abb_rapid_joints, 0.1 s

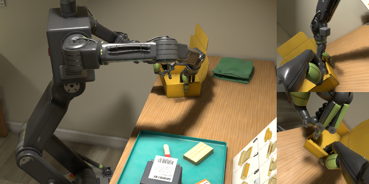R joints 94 13 -122 68 -48 45 123, 526 -16 879, 0 -16 -99, -1 99 -16, 4, tips 16 47 122, 20 67 125, 4 67 125, -13 65 121, -27 65 109. L joints 47 26 -73 127 -3 -86 73, 448 2 954, 40 -15 -90, -90 14 -42, 0, tips 23 -45 83, 17 -49 125, 6 -44 75, -10 -40 70, -23 -39 61. Torso joints 445. Base. Camera 67 -1422 1732, 14 85 -50, 98 -17 -2
T_ROB_R: MoveAbsJ [94.1,13.5,-121.6,68.0,-48.0,44.8,123.4], vmax, fine, tool0;
T_ROB_R: g_MoveTo 4.4;
T_ROB_R: Set_thumb [16.2,47.4,121.6];
T_ROB_R: Set_index [20.4,67.1,124.8];
T_ROB_R: Set_middle [4.2,66.6,124.6];
T_ROB_R: Set_ring [-12.8,65.1,120.8];
T_ROB_R: Set_little [-27.4,65.0,109.2];
T_ROB_L: MoveAbsJ [46.8,26.5,-73.1,127.1,-3.4,-86.1,72.8], vmax, fine, tool0;
T_ROB_L: g_MoveTo 0.0;
T_ROB_L: Set_thumb [22.6,-44.7,83.0];
T_ROB_L: Set_index [17.0,-49.0,124.9];
T_ROB_L: Set_middle [5.9,-43.6,74.6];
T_ROB_L: Set_ring [-9.6,-39.7,69.9];
T_ROB_L: Set_little [-22.7,-38.9,61.2];
Set_torso [445.1];
Set_base [0.0,0.0,0.0];

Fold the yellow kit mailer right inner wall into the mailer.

T_ROB_R: MoveAbsJ [93.9,13.3,-121.9,67.9,-48.2,44.7,123.5], vmax, fine, tool0;
T_ROB_R: g_MoveTo 0.0;
T_ROB_R: Set_thumb [17.1,62.4,114.7];
T_ROB_R: Set_index [20.4,56.1,122.3];
T_ROB_R: Set_middle [4.2,63.1,123.6];
T_ROB_R: Set_ring [-11.8,63.6,120.8];
T_ROB_R: Set_little [-27.4,64.9,109.2];
T_ROB_L: MoveAbsJ [46.7,26.6,-73.1,126.9,-3.4,-85.8,72.8], vmax, fine, tool0;
T_ROB_L: Set_thumb [22.2,-44.4,82.2];
T_ROB_L: Set_index [17.2,-47.8,124.8];
T_ROB_L: Set_middle [6.4,-43.4,74.2];
T_ROB_L: Set_ring [-9.8,-39.9,66.5];
T_ROB_L: Set_little [-22.0,-38.3,59.7];
